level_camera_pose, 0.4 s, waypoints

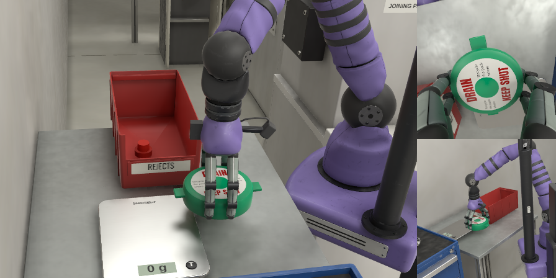R 50 560 805, 1 100 0, 6 0 -100, 111, tips 19 -63 148, 18 64 147, -18 63 148, -18 -63 149. Camera 1481, 3 50 87, 100 -6 0
R513640451501600500506500400111t500500500i500500500m500500500r500500500

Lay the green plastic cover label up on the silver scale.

R493640441500600500505500400096t500524502i500462502m500464502r500536502
